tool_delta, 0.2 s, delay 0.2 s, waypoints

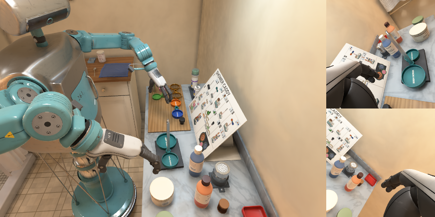R -91 405 257, 0 100 0, 100 0 5, 96, tips 15 -17 120, 21 108 123, 4 108 123. L -36 571 768, 1 100 1, -73 0 69, 96, tips 15 17 120, 21 -111 121, 4 -111 122. Base. Camera 787, -2 65 76, 100 3 0

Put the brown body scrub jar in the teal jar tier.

R500500500500500500500t500501501i500502499m500501500 L464575439500501511500t500500500i500499500m500500500 B500500500
